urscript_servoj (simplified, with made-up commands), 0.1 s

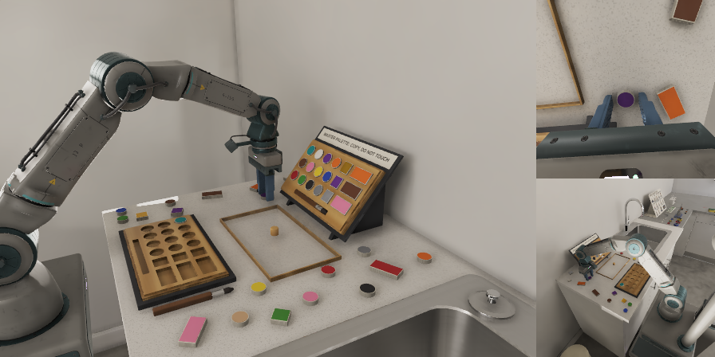R joints -2 38 13 78 -9 66 16, 645 101 15, 0 0 -100, 0 100 0, 40. Torso joints 430. Base. Camera 248 -816 447, 38 85 -36, 91 -42 -4
servoj([-0.0306, 0.6580, 0.2252, 1.3533, -0.1517, 1.1478, 0.2754])
rq_move(162)
set_torso([0.430])
set_base([0.000, 0.000, 0.0000])

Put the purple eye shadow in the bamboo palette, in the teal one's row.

servoj([-0.0309, 0.6574, 0.2253, 1.3516, -0.1516, 1.1501, 0.2754])
rq_move(169)
set_base([0.000, 0.000, -0.0004])
